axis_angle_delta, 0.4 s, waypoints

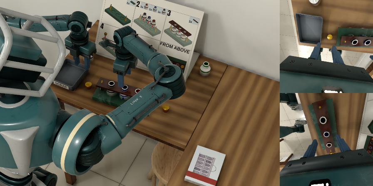R 490 -66 127, 0 0 -100, 98 20 0, 62. L 457 107 132, 0 0 -100, 0 -100 0, 37. Base. Camera -505 -719 1412, 56 33 -76, 53 -85 2

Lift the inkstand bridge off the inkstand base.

right position: 0.1 0.0 -6.6; rotation: 0.40 -0.20 0.90 0.1
base: 0.0 0.0 0.0
